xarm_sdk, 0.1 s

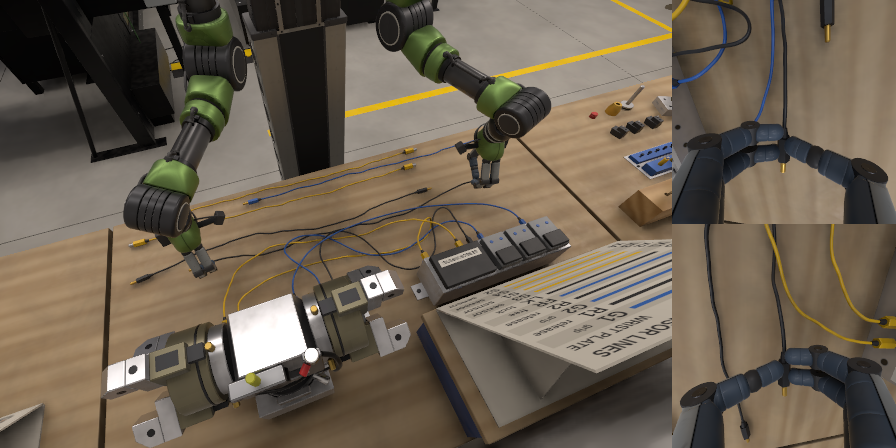R 361 -376 54, 21 4 -98, 96 16 21, 2, tips 0 -9 127, 12 9 131, -12 11 131. L 368 324 54, 20 -5 -98, -95 25 -20, 2, tips 0 9 127, 12 -9 131, -12 -11 131. Base. Camera 757 -206 691, -52 18 -84, 35 94 -1
right.set_servo_cartesian([360.9, -375.8, 53.6, 167.8, -0.1, 99.6])
right.set_gripper_position(14)
right.move_thumb(0.0, -9.1, 127.3)
right.move_index(11.5, 9.5, 130.5)
right.move_middle(-11.5, 10.7, 131.1)
left.set_servo_cartesian([367.6, 323.8, 53.9, -168.4, 0.3, -104.7])
left.set_gripper_position(13)
left.move_thumb(0.0, 9.2, 127.4)
left.move_index(11.5, -9.1, 130.9)
left.move_middle(-11.5, -10.7, 131.1)
base.move(0.0, 0.0, 0.0)

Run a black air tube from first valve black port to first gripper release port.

right.set_servo_cartesian([369.9, -342.1, 84.7, 167.6, 0.0, 114.5])
right.set_gripper_position(0)
right.move_thumb(0.0, -2.1, 123.7)
right.move_index(11.5, 1.0, 125.0)
right.move_middle(-11.5, 0.7, 124.6)
left.set_servo_cartesian([375.7, 326.6, 84.9, -169.7, 1.4, -119.4])
left.set_gripper_position(0)
left.move_thumb(0.0, 1.9, 123.5)
left.move_index(11.5, -0.1, 124.9)
left.move_middle(-11.5, -1.3, 125.5)
base.move(0.1, 0.0, 0.0)
